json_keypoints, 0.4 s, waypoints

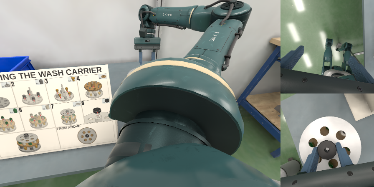R 185 -578 184, -12 38 -92, 96 29 0, 42. L 353 220 407, 0 0 -100, 0 -100 0, 110. Base. Head -72 42. Camera 55 -80 475, 23 -71 -67, -95 -31 0
{"right": {"points": [199.4, -623.7, 293.8, 155.3, -586.8, 184.1, 214.1, -568.6, 183.8]}, "left": {"points": [353.2, 220.4, 527.1, 353.1, 155.4, 407.1, 353.0, 285.4, 407.1]}, "base": [0.0, 0.0, 0.000], "head": [-1.257, 0.733]}

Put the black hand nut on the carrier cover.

{"right": {"points": [199.0, -622.7, 285.6, 159.8, -584.5, 175.8, 209.0, -569.3, 175.6]}, "left": {"points": [353.1, 220.7, 527.1, 353.0, 155.6, 407.1, 352.9, 285.6, 407.0]}, "base": [0.1, -0.1, 0.000], "head": [-1.255, 0.733]}
